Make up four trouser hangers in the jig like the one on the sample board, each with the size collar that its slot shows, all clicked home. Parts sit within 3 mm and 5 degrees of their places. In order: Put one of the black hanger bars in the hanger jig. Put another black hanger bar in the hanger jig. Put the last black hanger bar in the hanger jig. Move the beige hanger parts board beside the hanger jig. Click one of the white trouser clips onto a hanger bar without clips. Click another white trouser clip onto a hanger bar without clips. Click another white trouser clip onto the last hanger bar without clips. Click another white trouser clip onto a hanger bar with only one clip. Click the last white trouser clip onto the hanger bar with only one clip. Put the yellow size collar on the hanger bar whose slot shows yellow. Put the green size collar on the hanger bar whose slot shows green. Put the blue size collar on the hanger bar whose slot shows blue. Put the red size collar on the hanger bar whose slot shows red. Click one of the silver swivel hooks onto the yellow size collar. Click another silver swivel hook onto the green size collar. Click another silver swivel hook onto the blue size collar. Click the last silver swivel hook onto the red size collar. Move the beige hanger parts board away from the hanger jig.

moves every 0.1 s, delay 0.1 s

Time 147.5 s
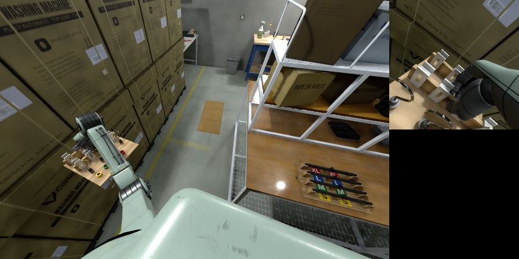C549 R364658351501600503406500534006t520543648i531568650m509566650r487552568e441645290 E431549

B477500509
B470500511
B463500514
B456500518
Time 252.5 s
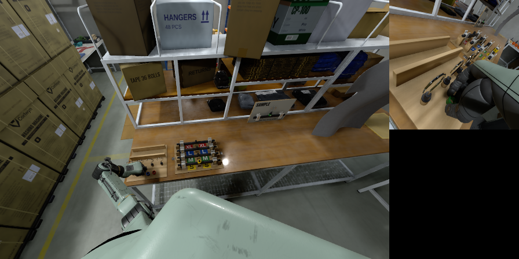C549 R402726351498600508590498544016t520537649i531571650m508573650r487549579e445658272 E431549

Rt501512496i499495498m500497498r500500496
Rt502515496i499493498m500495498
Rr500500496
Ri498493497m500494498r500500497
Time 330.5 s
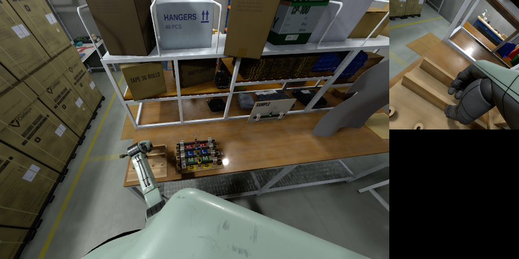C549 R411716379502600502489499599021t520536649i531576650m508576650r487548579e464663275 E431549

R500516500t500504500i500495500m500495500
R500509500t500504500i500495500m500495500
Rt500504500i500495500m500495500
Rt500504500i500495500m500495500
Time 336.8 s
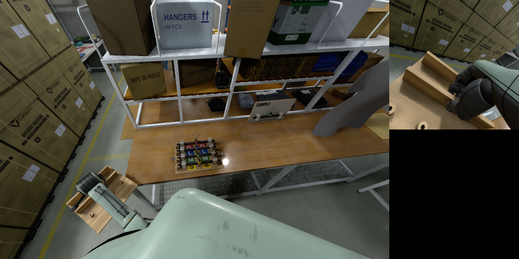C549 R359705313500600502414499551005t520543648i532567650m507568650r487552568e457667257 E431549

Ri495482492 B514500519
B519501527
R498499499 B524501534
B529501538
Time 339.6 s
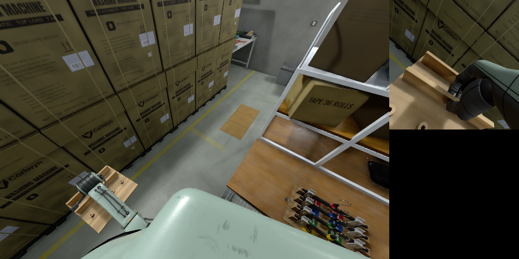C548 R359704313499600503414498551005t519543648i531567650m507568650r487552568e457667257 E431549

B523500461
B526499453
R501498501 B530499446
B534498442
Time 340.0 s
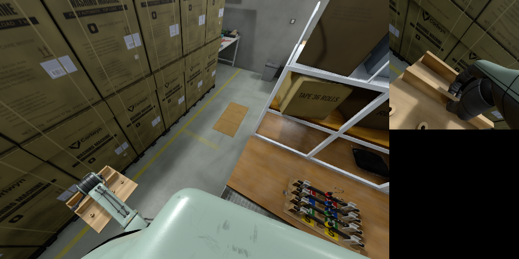C549 R359704314499600503414498551005t519543648i531567650m507568650r487552568e458667257 E431549

B537498436
B539497433
R500499501 B540497432
B542497432
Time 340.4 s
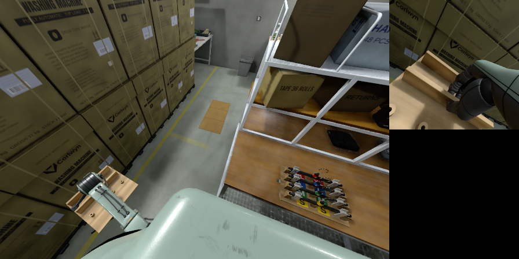C549 R360705314500600503414498551005t519543648i531567650m507568650r487552568e459667257 E431549

B542497431
B542496430
B542496432
B540497438
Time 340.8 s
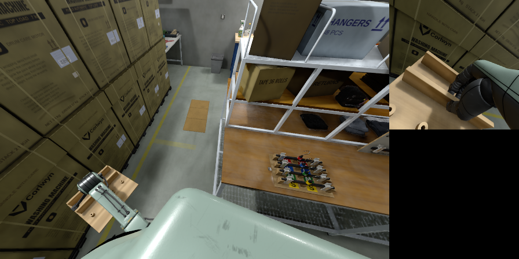C549 R359705314500600502414498551005t519543648i531567650m507568650r487552568e458667257 E431549

B538497442
B536497444
B533497449
B529498456
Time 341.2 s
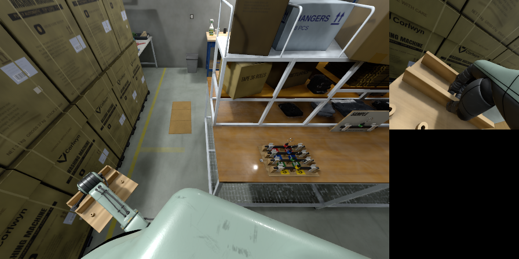C549 R360705314500600502414498551005t519543648i531567650m507568650r487552568e458667257 E431549

R500498499 B525498463
B522498469
B517498475
R501497499 B512499483
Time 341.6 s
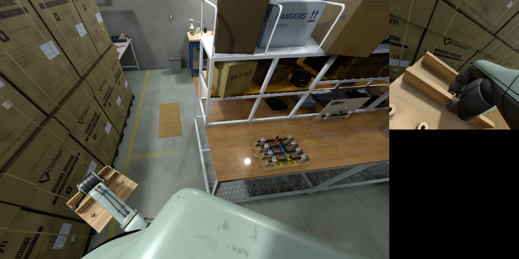C549 R359705313500600502414499551005t519543648i531567650m507568650r487552568e458667256 E431549

R501497498 B507499490
B503499495
B503499496
B507499494
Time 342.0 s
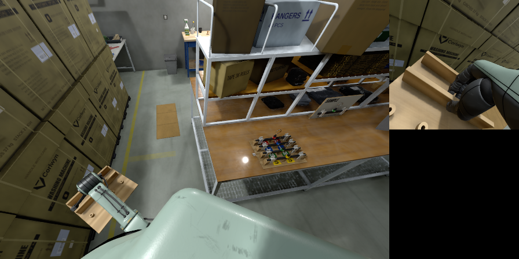C549 R359705313500600502414498551005t519543648i531567650m507568650r487552568e458667257 E431549

B512499492
B516499491
B521499489
B526499487
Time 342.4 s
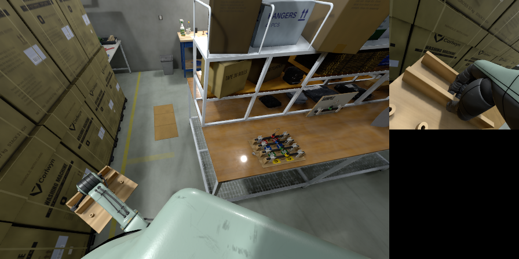C549 R359705313499600503414498551005t519543648i531567650m507568650r487552568e458667256 E431549

B530499486
B534499483
B538499481
B541499478
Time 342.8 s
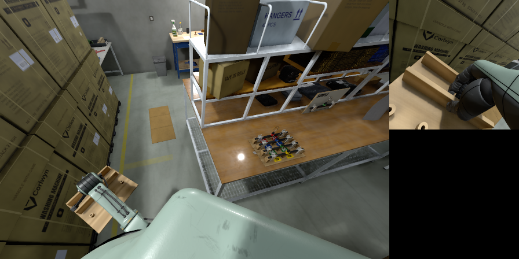C549 R359704313499600503414498551005t519543648i531567650m507568650r487552568e458667257 E431549

Rt504533485i496482492 B545499475
B549498473
R500498501 B552498471
B554499471
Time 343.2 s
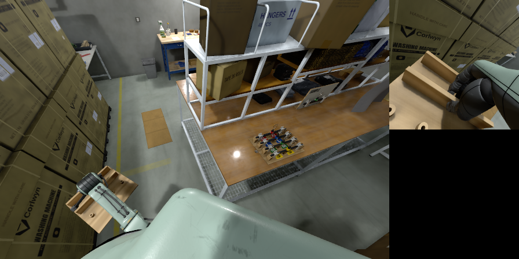C549 R359704313499600503414498551005t519543648i531567650m507568650r487552568e458667257 E431549

B556499469
B559498465
B561498463
B562498464
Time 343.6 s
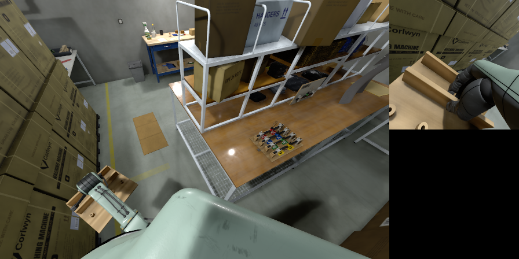C549 R359704313499600503414498551005t519543648i531567650m507568650r487552568e458667257 E431549

B563498462
B564498461
B565498461
B565498460
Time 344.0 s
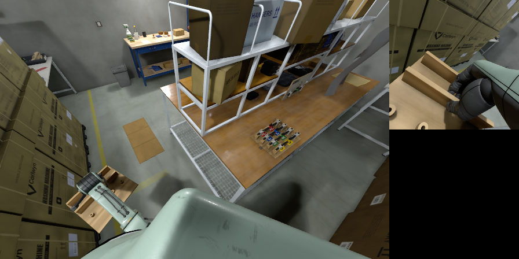C549 R359704313500600503414498551005t519543648i531567650m507568650r487552568e458667257 E431549

B565498459
B564498460
B563498460
B562498461
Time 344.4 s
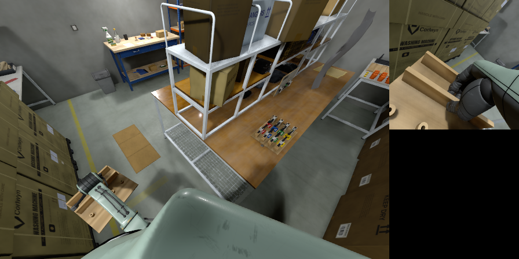C549 R359705313500600502414498551005t519543648i531567650m507568650r487552568e458667257 E431549

R502498500 B561498461
B559498462
B557498464
B554498466
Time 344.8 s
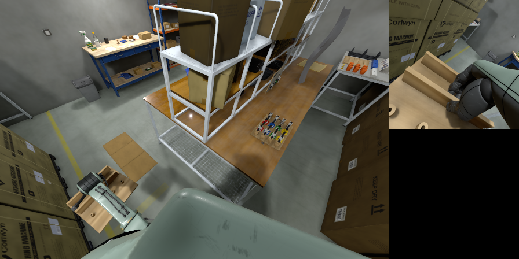C549 R360705313500600502414498551005t519543648i531567650m507568650r487552568e458667257 E431549

B551498467
B548498470
B545499473
B542499475
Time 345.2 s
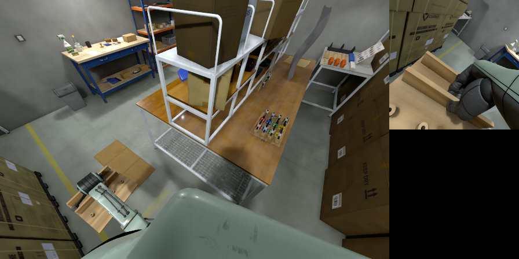C549 R359705313500600502414498551005t519543648i531567650m507568650r487552568e458667256 E431549

R500498499 B538499476
B534499478
B530499482
R501497499 B526499485
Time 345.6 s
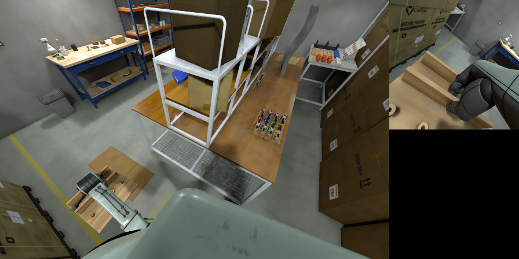C549 R359705313500600502414499551005t519543648i531567650m507568650r487552568e458667256 E431549

R501497499 B521499488
B516499491
B512500493
B507500495
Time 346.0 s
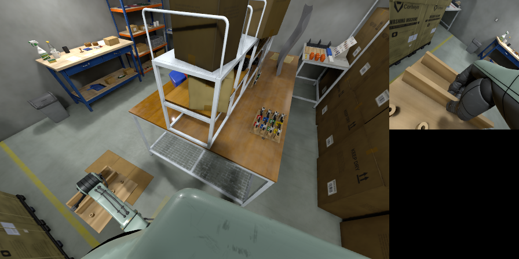C549 R359705313500600502414498551005t519543648i531567649m507568650r487552568e458667256 E431549

B503500497
B503500496
B506500493
B511499491
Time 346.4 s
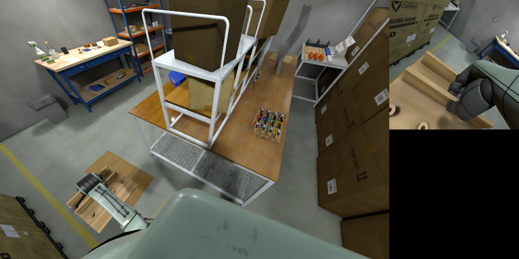C549 R359704313499600503414498551005t519543648i531567650m507568650r487552568e457667257 E431549

B517499489
B521499489
B525499488
Rt505533485i495481492m500484491 B530499484
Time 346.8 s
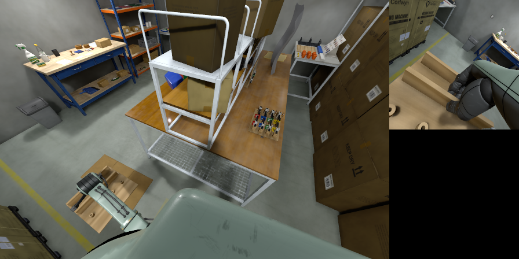C549 R359705313499600503414498551005t519543648i531567649m507568650r487552568e458667256 E431549

B534499481
B538499479
Ri498482492m498486493 B542499477
B546499474
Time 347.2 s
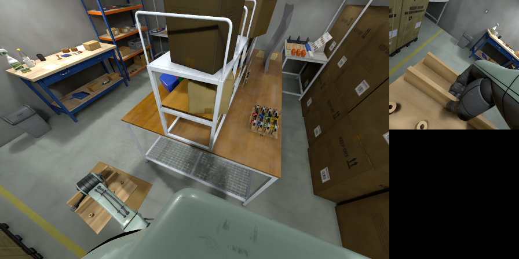C549 R359704313499600503414498551005t520543648i529567650m510567649r487552568e458667257 E431549

B549499471
B551499468
R501498501 B554499466
B557498464
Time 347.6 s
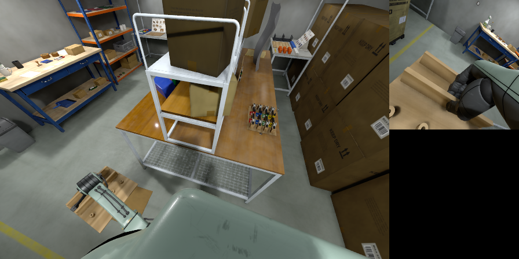C549 R359704313499600503414498551005t520543648i531566650m510568650r487552568e458667257 E431549

B559498462
B561498462
R500499500 B563498461
B564498459
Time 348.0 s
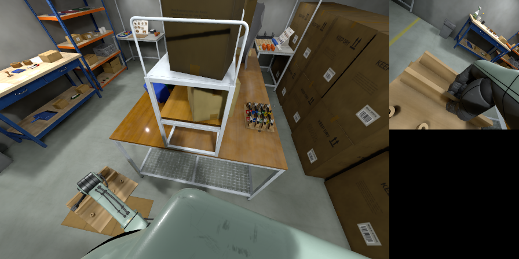C549 R359705313500600503414498551005t520543648i531566650m510568650r487552568e458667257 E431549

B564498458
Rt506534485i495482492 B564498458
B565498457
B565497457
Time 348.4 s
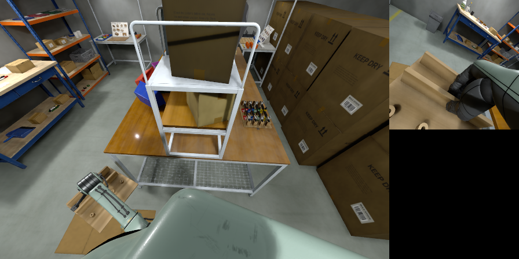C549 R359705313500600503414498551005t520543648i529567650m510568650r487552568e458667257 E431549

Ri498483492 B563497458
B562498460
B562498461
B560498460
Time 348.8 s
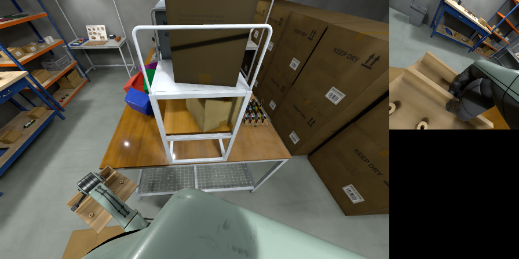C549 R359705313500600502414498551005t520543648i531567649m510568650r487552568e458667257 E431549

B558498462
B556498464
B553498465
B549498467
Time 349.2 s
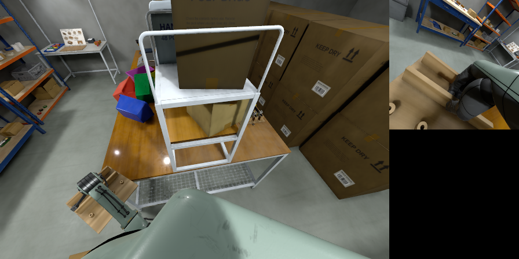C549 R360705313500600502414498551005t520543648i531567649m510567650r487552568e459667257 E431549

B547498470
B544498473
B541499476
B536499479
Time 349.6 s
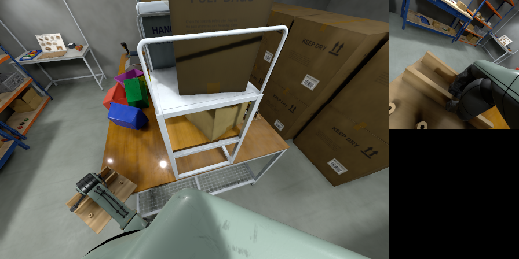C549 R355704310499600502414498551005t520543648i531567649m510567649r487552568e450667251 E431549

B532499480
B527499483
R504494489 B523499484
Rm497485492 B519499487
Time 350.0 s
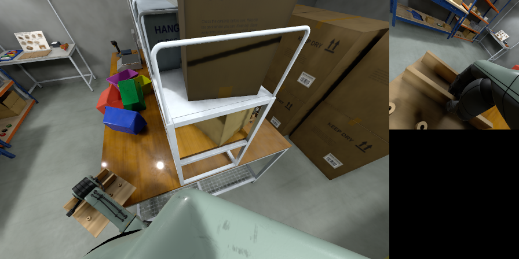C550 R356705305500600502414498551005t520543648i531567649m510567650r487552568e455668246 E431549

B514499492
B508499495
R496502501500500499500 B504499497
hold
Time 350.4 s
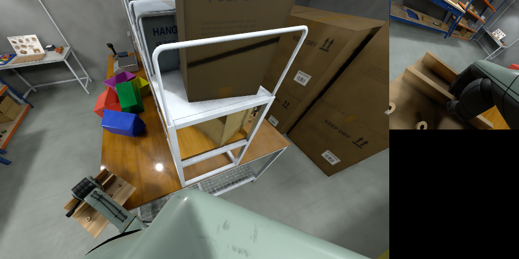C550 R357705305500600502414499551005t520543648i531567649m510567649r487552568e456668246 E431549

hold
hold
hold
hold
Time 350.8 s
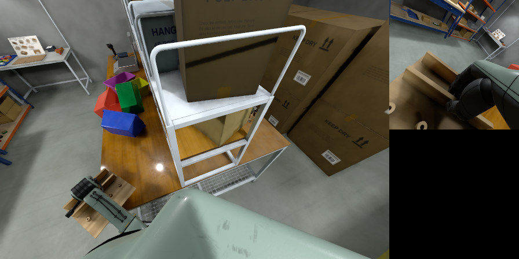C549 R356704305500600503414498551005t520543648i531567649m510567649r487552568e454668247 E431549

hold
hold
hold
hold
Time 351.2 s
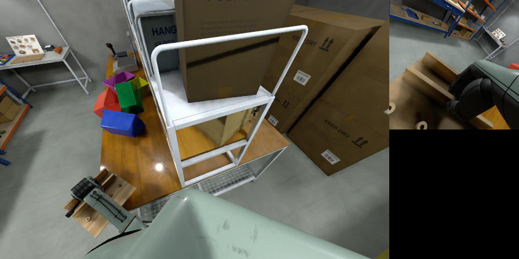C550 R356704305500600503414498551005t520543648i531567649m510567649r487552568e454668246 E431549

R501498504500499500500
R503498512500497500500
R506499517500493500500
R508500518501489500500
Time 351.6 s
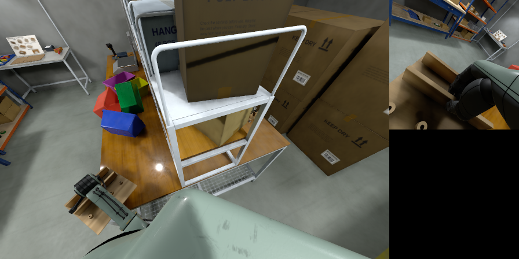C550 R358704310499600503411498546005t520543648i531567649m510567649r487552568e455667249 E431549

R508501517501487500500
R506501515500487500500
R505502515500487500500
R505502517501486500500
